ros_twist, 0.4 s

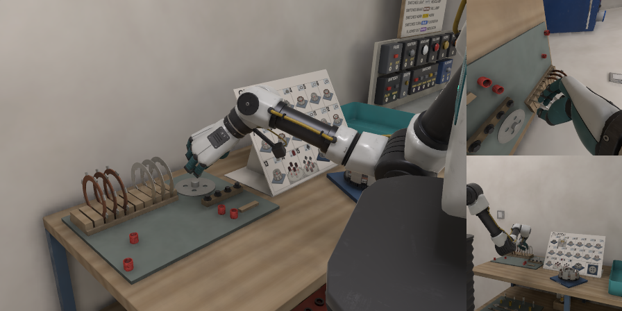R 561 -377 121, 59 -39 -70, 37 91 -20, 11, tips 15 34 124, 24 60 125, 6 60 125, -10 40 66, -21 39 60. Base. Camera 84 389 512, 42 -83 -37, -89 -46 -1

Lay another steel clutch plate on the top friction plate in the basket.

twist: {linear: {x: 0.158, y: 0.128, z: -0.005}, angular: {x: 0.23, y: -0.50, z: 0.10}}
gripper: {position: 0.011}
thumb: {thumb_x: 0.000, thumb_y: 0.000, thumb_z: 0.000}
index: {index_x: 0.000, index_y: 0.000, index_z: 0.000}
middle: {middle_x: 0.000, middle_y: 0.000, middle_z: 0.000}
ring: {ring_x: 0.000, ring_y: 0.000, ring_z: 0.000}
little: {little_x: 0.000, little_y: 0.000, little_z: 0.000}
cmd_vel: {linear: {x: 0.000, y: 0.000}, angular: {z: 0.000}}
